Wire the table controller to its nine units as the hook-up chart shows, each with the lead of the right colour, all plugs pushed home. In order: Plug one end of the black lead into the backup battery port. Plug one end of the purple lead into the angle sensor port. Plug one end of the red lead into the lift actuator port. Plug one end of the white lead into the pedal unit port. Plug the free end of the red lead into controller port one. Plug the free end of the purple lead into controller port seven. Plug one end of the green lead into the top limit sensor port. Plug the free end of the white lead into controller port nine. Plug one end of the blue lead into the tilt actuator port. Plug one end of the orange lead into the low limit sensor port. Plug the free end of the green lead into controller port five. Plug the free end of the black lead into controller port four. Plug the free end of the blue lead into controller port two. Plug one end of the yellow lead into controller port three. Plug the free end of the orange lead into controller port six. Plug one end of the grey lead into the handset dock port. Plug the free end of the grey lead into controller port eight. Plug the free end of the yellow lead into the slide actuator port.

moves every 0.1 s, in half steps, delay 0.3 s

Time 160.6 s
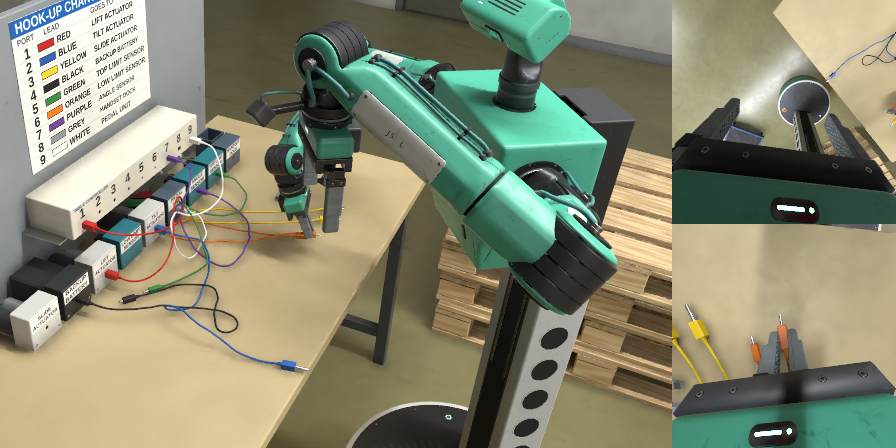C534 R503781649534594497490500400011e528695727 L505646474500600500473500596110e577633433

R507486457500558500500
R503484458499558502500
R499484460499558502500
R494486459500558500500
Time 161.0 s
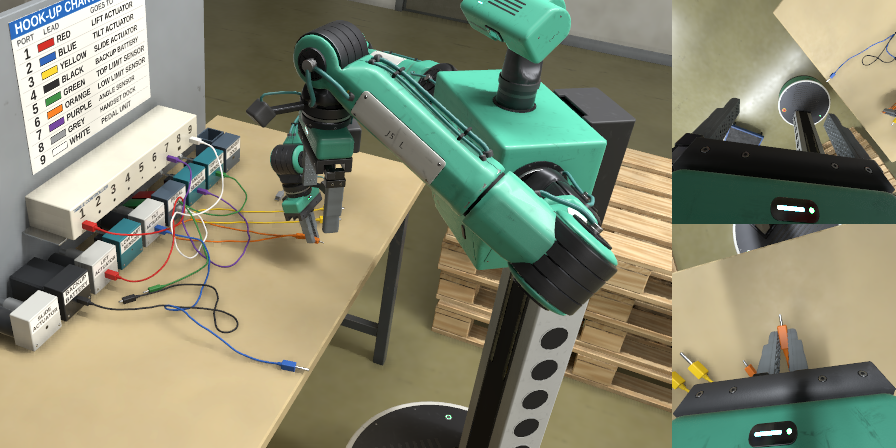C534 R505777639529594483449500414011e528696727 L505646474500600500473500596110e577633433

R488488461500558500500
R484488463498558499500e493500496
R479488465500558500500
R475488467500558500500
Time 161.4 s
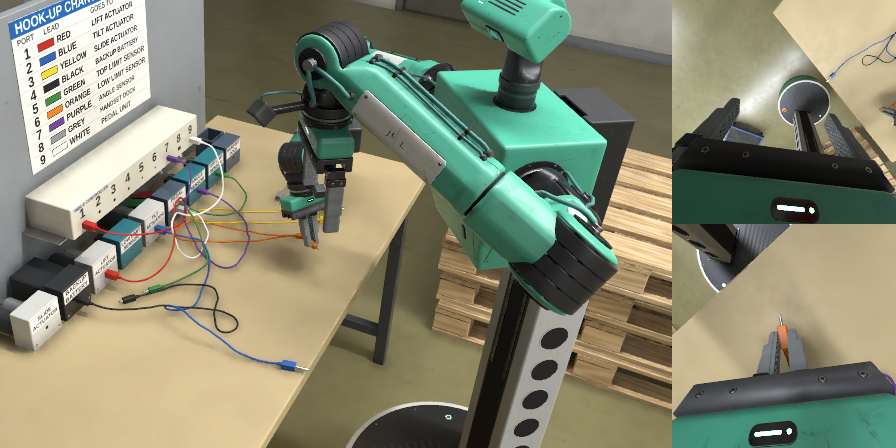C534 R503775631520594473420500440011e529696727 L505646474500600500473500596110e578633433

R473488467500558500500
R471488469500558500500
R471488469499558502500
R470490470499560502500
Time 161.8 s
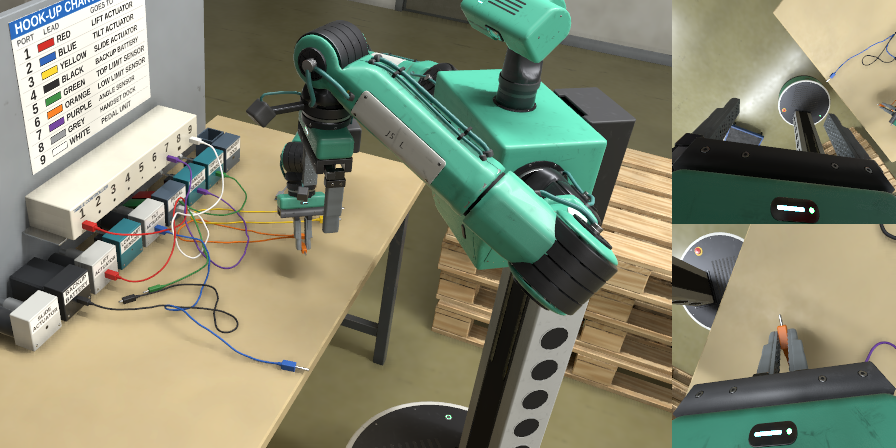C534 R498772623507594467402500480011e527697726 L505646474500600500473500596110e578632433

R470490473500560500500
R468492476500558500500
R465494477500558500500
R464494478500558500500
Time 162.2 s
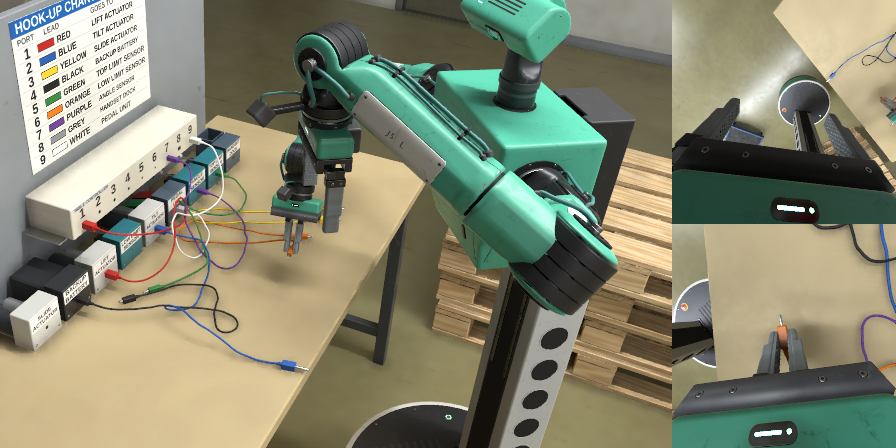C534 R491770616491594466403500525011e524702723 L505646474500600500473500596110e578632433

R464494481500558500500
R463496485499558502500
R460496488499558502500
R459498490500558500500
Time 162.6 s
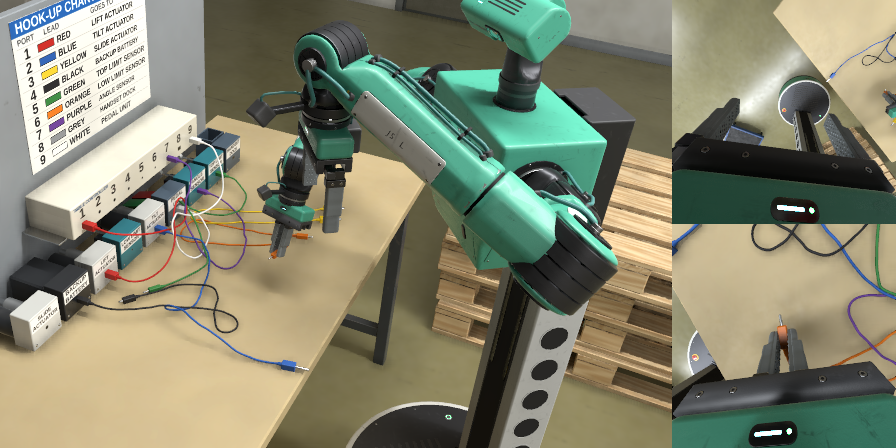C534 R481769611476594474428501569011e518713715 L505646474500600500473500596110e578632433

R459498490500558500500e471534453
R458500494500558500500
R458500497502558501500
R457500499500558503500
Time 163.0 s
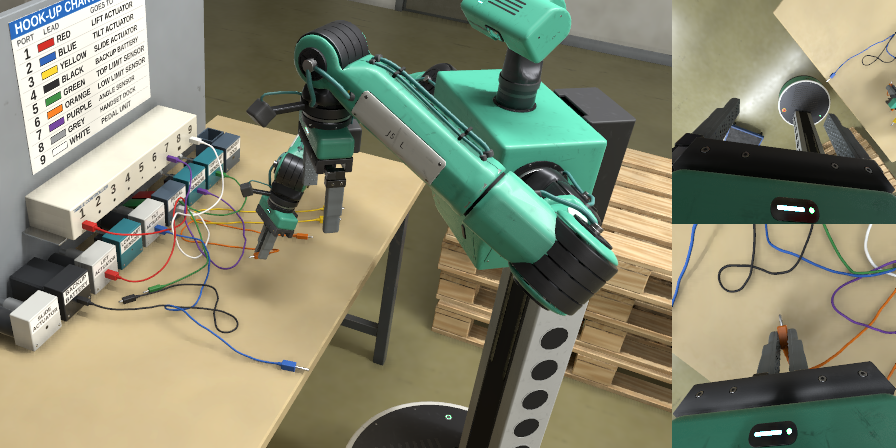C534 R472769608467594487465501594011e513721706 L505646474500600500473500596110e578632433

R456502500499558502500
R448504504500554500500
R442504504500550500500
R446504503499534502500e479506465
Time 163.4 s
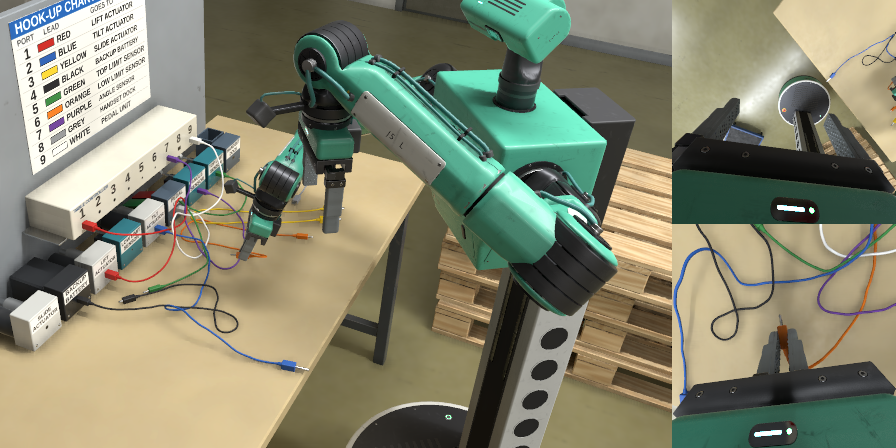C534 R462769608465593502509502600011e509728696 L505646474500600500473500596110e578632433

R456504503500514503500
R476500504502504501500
hold
R503498500
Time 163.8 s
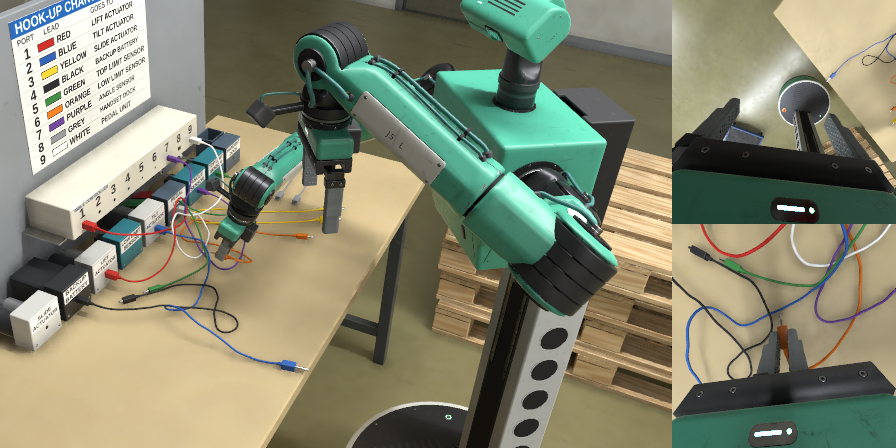C534 R451771609466594511534502594011e506730689 L504646474500600500473500596110e578632433

hold
hold
hold
hold
